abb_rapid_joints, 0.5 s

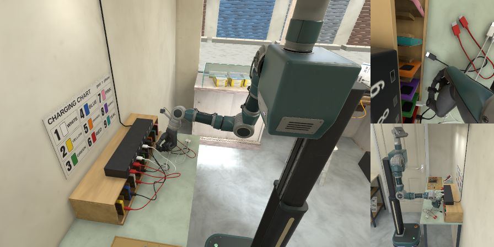R joints 1 14 7 94 38 -80 116, 499 -190 54, 52 75 -41, -19 -37 -91, 2, tips 17 34 107, 19 57 108, 7 45 64, -10 42 57, -22 41 52. Torso joints 904. Base. Camera 286 590 731, 8 -84 -54, -99 -12 3
MoveAbsJ [1.0,13.8,6.9,93.6,37.7,-80.3,115.9], vmax, fine, tool0;
g_MoveTo 2.1;
Set_thumb [17.3,34.0,106.6];
Set_index [18.7,57.3,108.3];
Set_middle [6.6,44.7,63.6];
Set_ring [-10.2,42.3,56.7];
Set_little [-21.8,41.4,51.5];
Set_torso [904.3];
Set_base [0.0,0.0,0.0];

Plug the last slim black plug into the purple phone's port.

MoveAbsJ [5.4,12.2,13.3,79.5,55.7,-81.0,106.7], vmax, fine, tool0;
g_MoveTo 0.0;
Set_thumb [18.4,38.0,104.7];
Set_index [19.7,52.3,106.3];
Set_middle [6.6,44.8,64.7];
Set_ring [-10.5,42.8,57.5];
Set_little [-21.8,41.4,52.6];
